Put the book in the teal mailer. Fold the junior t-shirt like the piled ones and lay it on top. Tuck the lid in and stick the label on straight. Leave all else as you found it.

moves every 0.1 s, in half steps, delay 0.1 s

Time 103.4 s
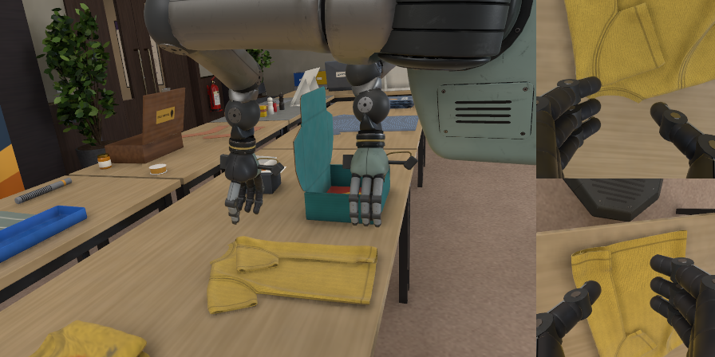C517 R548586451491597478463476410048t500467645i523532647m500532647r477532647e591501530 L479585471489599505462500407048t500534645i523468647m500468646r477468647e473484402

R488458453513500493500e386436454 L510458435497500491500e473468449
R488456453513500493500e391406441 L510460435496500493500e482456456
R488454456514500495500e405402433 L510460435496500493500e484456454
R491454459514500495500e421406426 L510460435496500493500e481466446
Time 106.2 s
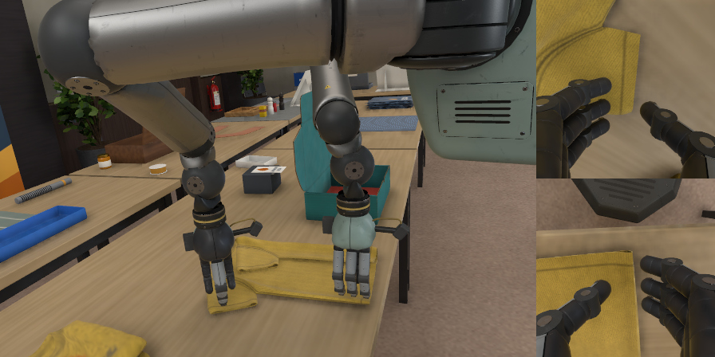C517 R534608421499600499465499406028t500476645i523523646m500522646r477522646e535498485 L468608424500600502521502402028t500524645i523478646m500477647r477477646e457492363

hold
hold
R504512501504500499500 L501510501506500503500
R508524503509500497500 L501522501513500504500
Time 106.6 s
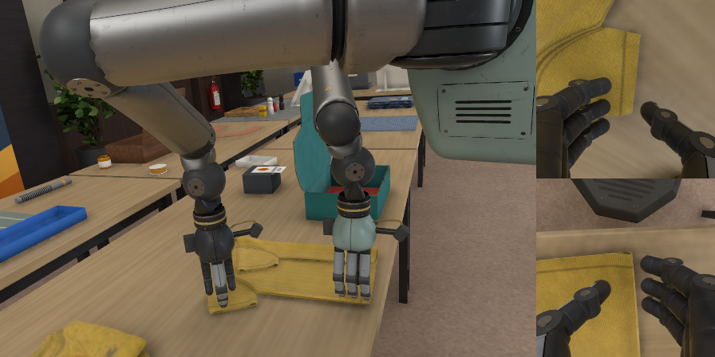C517 R534608421499600499465499406028t500476645i523523646m500522646r477522646e535499485 L468609424500600503520503402029t500524645i523478646m500477647r477477646e457493363

R508526500507500496500 L501526499511500503500e499516484
R504522499 L500520500
R503520500 L501516501
R503514503 L503514503
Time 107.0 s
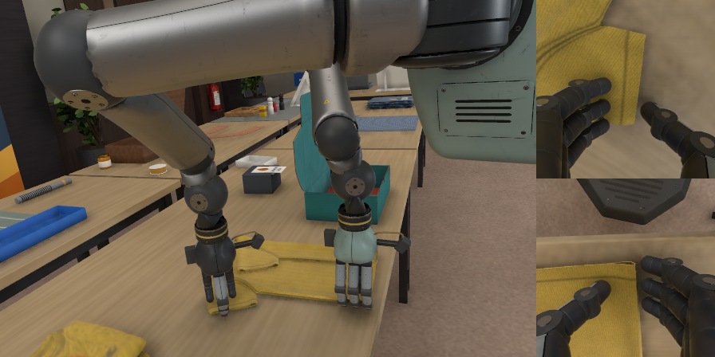C517 R535614420501600503465503406028t500476645i523523646m500522646r477522646e533502481 L468614424499600509521509403029t500524645i523478646m500478647r477477646e457496360

R501506501 L501510501
L501510501
R501506501m500500501
Rt500499501 Lt500501501
Rr500501501
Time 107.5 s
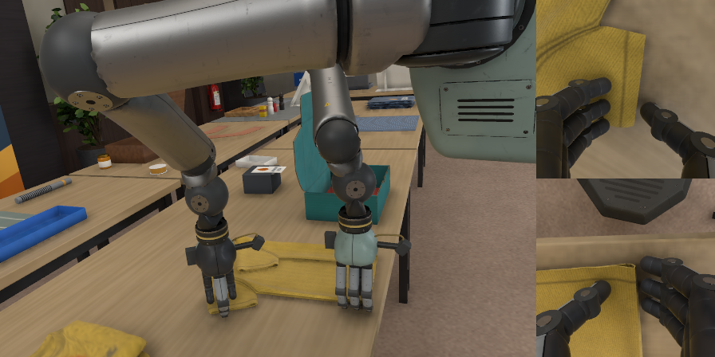C517 R535614420501600503465503406028t500476645i523522646m500522646r477522646e533503481 L468614424498600508520508402028t500523644i523478646m500478647r477477646e457497361

Rt500499501m500501501 Lt500501502
Rt500501501i500499501m500499501r500500501 Lt500501501i500501500m500502499r500501500
Rt500505500i500496500m500496500r500496500 Lt500497501i500504500m500506500r500504500
Ri500495500m500495500r500495500 Lm500505500
Rt500506500i500495500m500495500r500495500 Li500504500m500505500r500504500
Rt500501500i500495500m500495500r500495500 Lt500496501i500504501m500505500r500504501
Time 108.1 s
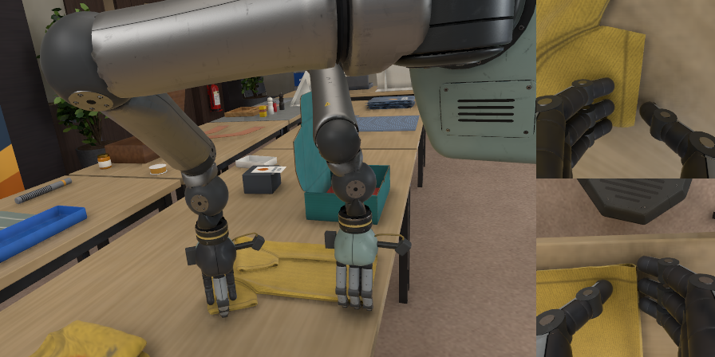C517 R535614421501600503465503406023t500479645i523519646m500519647r477519646e533503481 L468614424499600508520508402023t500523644i523481646m500482647r477481646e457497361

Rt500499500i500495500m500495500r500495500 Li500504500m500505500r500504500
Ri500495500m500495500r500495500 Li500505500m500505500r500505500
Ri500495500m500495500r500495500 Lt500495500i500506500m500505500r500506500
Ri500495500m500495500r500495500 Li500505500m500505500r500505500
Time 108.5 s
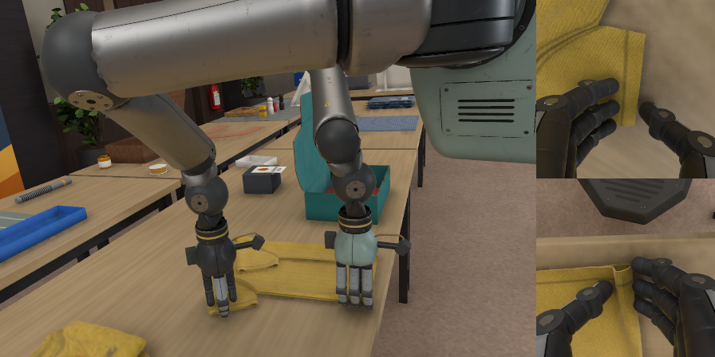C517 R535614420501600503465504406017t500478645i523514647m500514647r477513647e533503480 L468614424499600508520508402017t500522645i523486647m500487647r477485647e457497361

Ri500495500m500495500r500495500 Lt500495500i500505500m500505500r500505500
Ri500495500m500495500r500495500 Li500506500m500506500r500506500
Ri500495500m500495500r500495500 Lt500495500m500506500r500505500
Ri500495500m500495500r500495500 Li500506500m500506500r500506500
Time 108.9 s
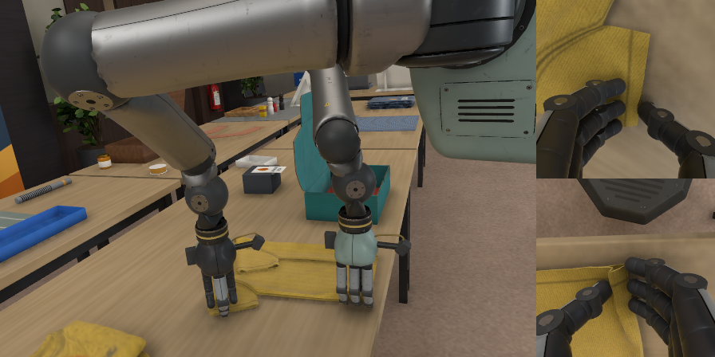C517 R535614420501600503465504406012t500478645i523508647m500508647r477508647e533503480 L468614424499600508520508402010t500521645i523492647m500493647r477492647e457497361

Ri500495500m500495500r500495500 Lt500495500i500506500m500506500r500506500
Ri500495500m500495500r500495500 Lt500495500i500506499r500506499
Rt500504499i500498499m500498499r500498499 Lt500495500m500503499
Rt500516494i500493496m500493496r500493496 Lt500495500i500503500r500503500
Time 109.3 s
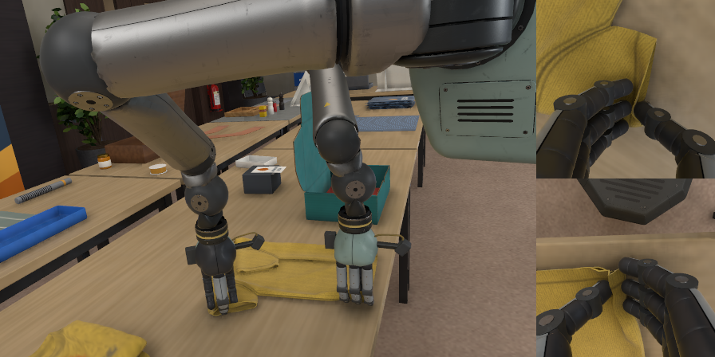C517 R535614421501600503465504406006t500479644i523502647m500503647r477502647e533503480 L468614425498600509520509402001t500517645i523498647m500499647r477498647e457497361

Rt500526488i500488493m500488493r500488493 Lt500495500
Rt500526487i500487493m500487493r500487493 Lt500495500
Ri500492496r500492496 Lt500495500
Rm500484493 Lt500494500
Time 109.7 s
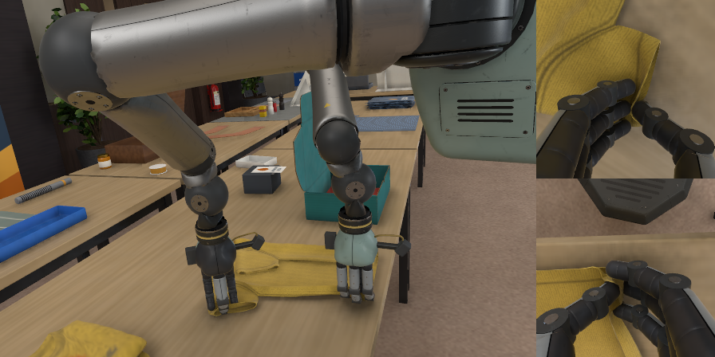C517 R535615421501600503465504406000t500486642i523491640m500504645r477491640e533504480 L468614424498600509520509402000t500515645i523500647m500498647r477500647e457497361

hold
Rr500498499 Lt500494499
Lt500493497i500503498m500506498r500503498
Rt500523488 Lt500482491i500509495m500512494r500509495
Lt500472484i500514492m500517491r500514492
Lt500471483i500513493m500518491r500512493
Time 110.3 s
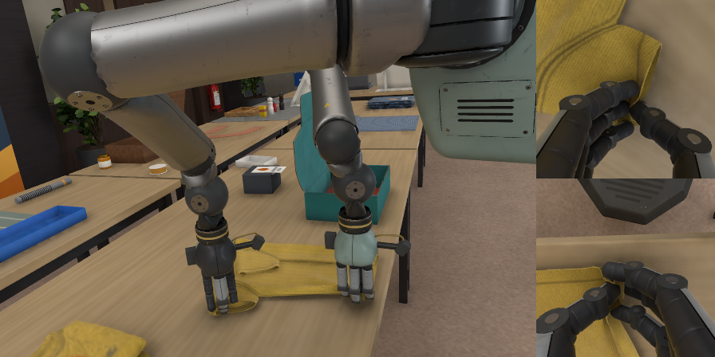C517 R535615421501600503465504406000t500487642i523489639m500504646r477490640e533504481 L468614424498600509520509402000t500512645i523505644m500497647r477505644e457497361

Ri500499500m500483493r500498499 Li500508496m500519491r500507496
Li500504498
Lt500478486
Rr500498499
Lr500500501
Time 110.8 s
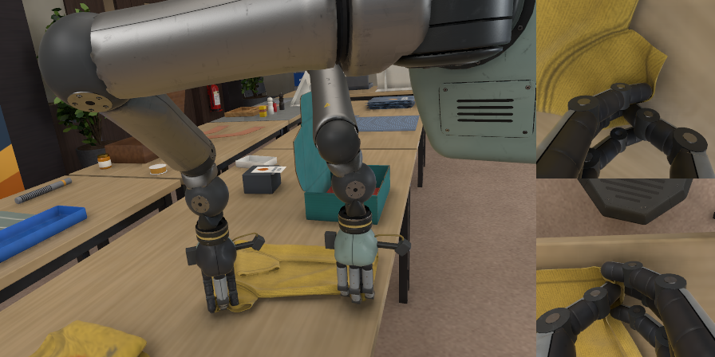C517 R535615421501600503465503406000t500487643i523488639m500504646r477490640e534504481 L468615425498600510520510403000t500506642i523513640m500495647r477515639e457497361

hold
Rm500482492
hold
hold
Lr500500499
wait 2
R503498500 L503500500497500500500
R503492503 L504490504494502500500
R504484507497500503500i500499500r500498499 L508478511494504500500
R507476510494500503500t500521488m500479491r500497499 L511466520494506500500
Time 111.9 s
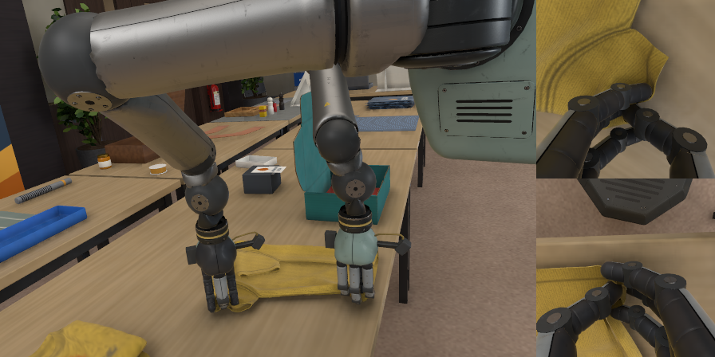C517 R535614421501600503465503406000t500489642i523488639m500506647r477489640e534503481 L468614425499600508520508402000t500505642i523513640m500494648r477515639e457496362

R510476513493500504500 L514462526494510500500
R510480516490500504500t500520489i500498500e520478544 L514464529494512500500
R510482516487500504500m500476489r500497499e527482551 L514466529496512499500
R507484516487500504500m500475488 L512466530496512499500
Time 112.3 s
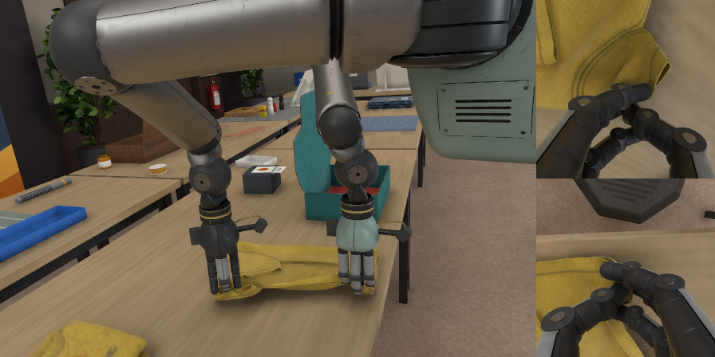C517 R536610424499600498465497406000t500495640i523487639m500508649r477488640e537499488 L470607430499600504513504401000t500505642i523514640m500494648r477514639e458492368

R507484516489500505500 L511466528497514500500e511476537
R508482517489500505500 L514466529497514500500
R510484516487500504500 L514466529496514501500
R505486514487500504500 L514466531496516501500
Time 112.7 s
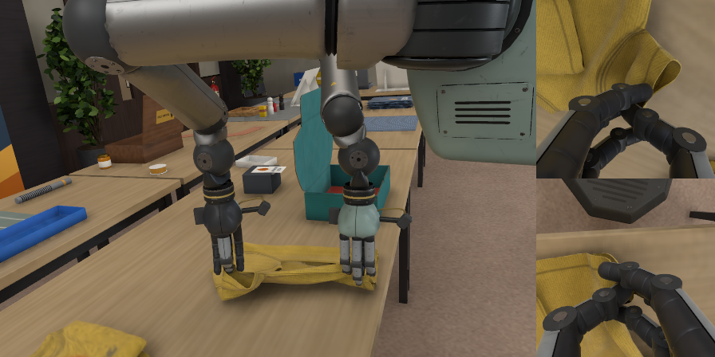C517 R537606427495599489465488407000t500497639i523486639m500509650r477487640e544497499 L473600436500600502504502400000t500505642i523514639m500494648r477514639e459487374

R507490516489500505500 L514472531494520503500
R510490516489500505500 L515474533493522504500
R510490516489500505500 L516472537494524506500
R508492514487500504500 L516472537494524506500
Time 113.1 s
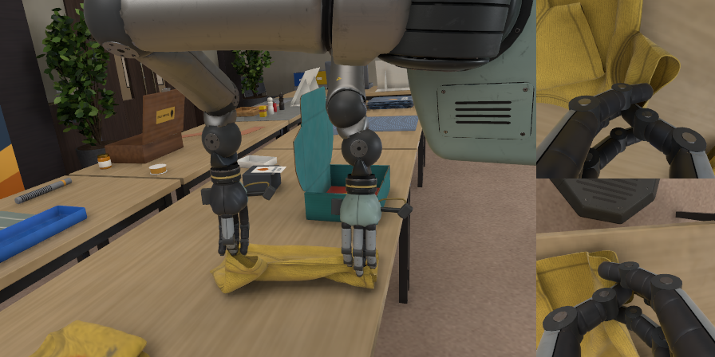C517 R538603430492598480466478409000t500497639i523486639m500509650r477487639e553497509 L475594443498600498489498401000t500505642i523514639m500494648r477514639e463483383

R508492514487500504500 L518474533494524506500
R508492514489500505500 L516474531494524506500
R505492511491500505500 L512480524496520504500
R504494507493500504500 L508486517496514504500
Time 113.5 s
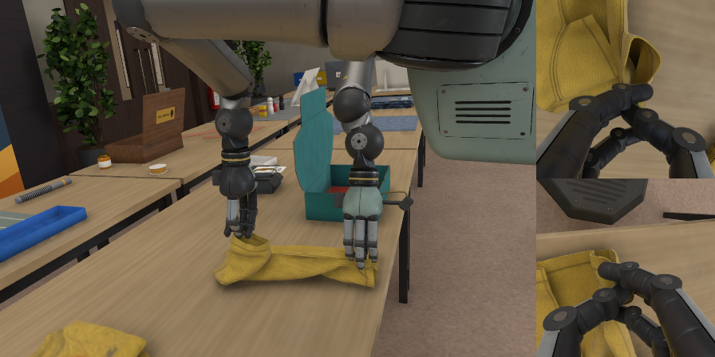C517 R540602434488595471467469411000t500497639i523486639m500509650r477486639e564497518 L479588451493600494472493404000t500504642i523514639m500493648r477514639e468479393

R501496501 L504492507
R500498500
hold
hold
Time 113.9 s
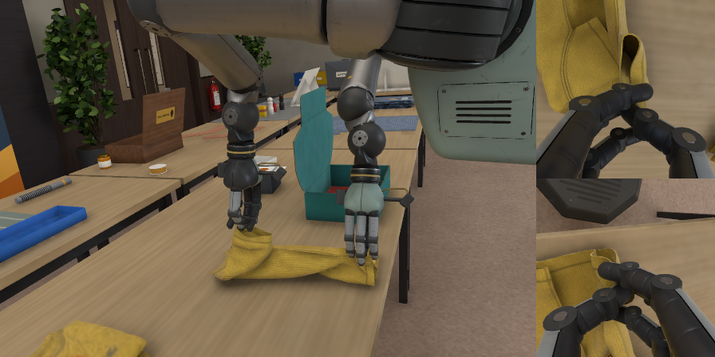C517 R540601435487594468468465412000t500497639i523486639m500509650r477486639e569497521 L480586453491599493466490406000t500504642i523514639m500493648r477514639e470477396

hold
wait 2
R501500496
hold
hold
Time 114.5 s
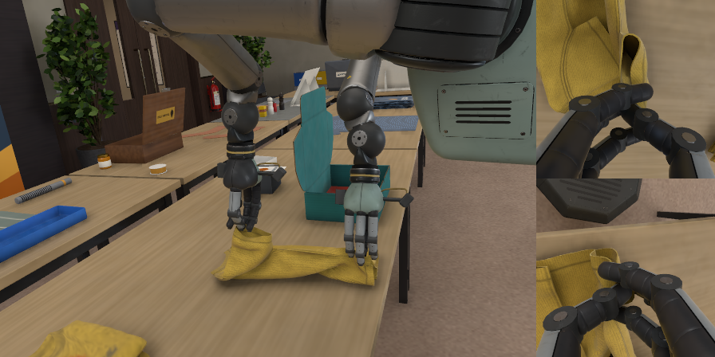C517 R540601435487594468467465412000t500497639i523486639m500509650r477486639e569498521 L480586453491599493466490406000t500504642i523514639m500493648r477514639e470477396

hold
L501498496
hold
R501500499 L501502501499502499500
R501500501497500500500 L505508509497508500500e514500523
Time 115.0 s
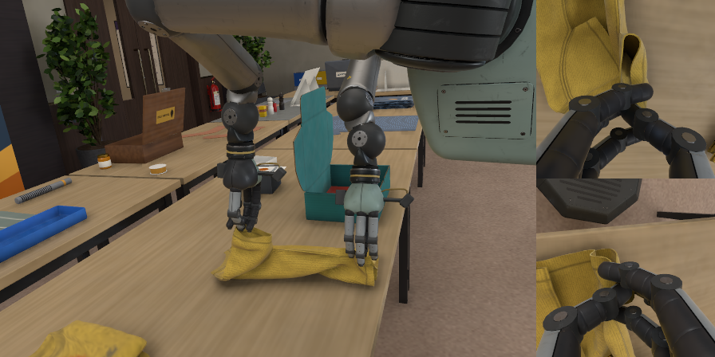C517 R540601435487594468467465412000t500497639i523486639m500509650r477486639e569498521 L480586453491599493466490406000t500504642i523514639m500493648r477514639e470477396

R503502506496500501500 L510512519496512501500
R504506507494500503500 L515516527494516503500
R507508507494500503500 L514522529493518504500
R505506509494500503500 L514524531493520504500
